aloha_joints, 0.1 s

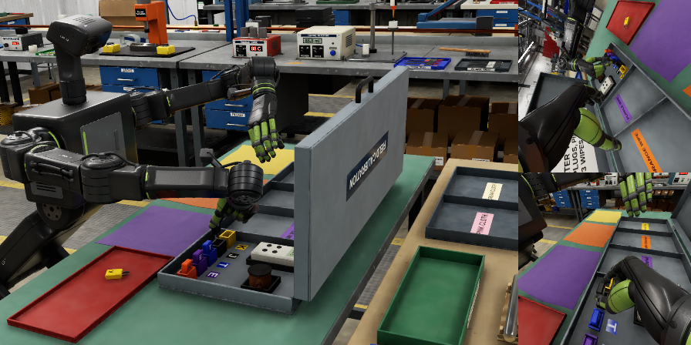R joints 92 18 -93 38 -38 106 129, 500 -118 92, -61 -1 -79, -1 100 -1, 10, tips 16 29 124, 16 64 125, 7 45 63, -10 42 56, -22 42 51. L joints 100 47 -78 97 106 -65 -46, 525 131 182, 41 1 -91, -2 100 1, 90, tips 15 6 124, 21 -99 126, 4 -100 126, -13 -100 122, -28 -100 105. Torso joints 292. Base. Camera 1185 -1250 679, -42 84 -34, 90 44 -5
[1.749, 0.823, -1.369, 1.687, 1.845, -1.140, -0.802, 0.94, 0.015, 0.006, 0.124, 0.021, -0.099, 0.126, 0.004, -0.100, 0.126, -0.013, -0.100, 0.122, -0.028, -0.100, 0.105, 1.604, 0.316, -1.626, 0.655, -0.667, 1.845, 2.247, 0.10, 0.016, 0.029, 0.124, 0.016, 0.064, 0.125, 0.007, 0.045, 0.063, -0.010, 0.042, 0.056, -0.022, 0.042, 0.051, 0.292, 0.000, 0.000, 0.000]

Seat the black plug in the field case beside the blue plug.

[1.749, 0.822, -1.369, 1.687, 1.845, -1.140, -0.802, 0.94, 0.015, 0.005, 0.124, 0.021, -0.098, 0.126, 0.004, -0.100, 0.126, -0.013, -0.099, 0.122, -0.028, -0.100, 0.105, 1.602, 0.314, -1.627, 0.652, -0.668, 1.845, 2.245, 0.00, 0.017, 0.047, 0.118, 0.018, 0.046, 0.119, 0.007, 0.045, 0.063, -0.010, 0.043, 0.056, -0.021, 0.042, 0.051, 0.292, 0.000, 0.000, 0.000]
